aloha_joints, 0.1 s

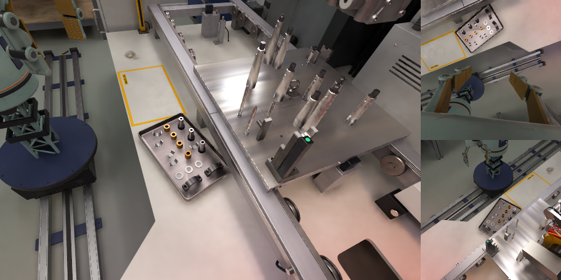R joints 55 23 119 -2 39 -25, 381 -513 491, -2 -1 -100, -48 -88 1, 118. Torso joints 161. Base. Camera 473 -973 727, 31 53 -79, 91 -39 9
[0.961, 0.402, 2.069, -0.027, 0.675, -0.437, 0.67, 0.161, 0.000, 0.000, 0.000]

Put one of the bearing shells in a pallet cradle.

[0.921, 0.422, 2.067, 0.002, 0.650, -0.270, 0.59, 0.161, 0.000, 0.000, 0.000]
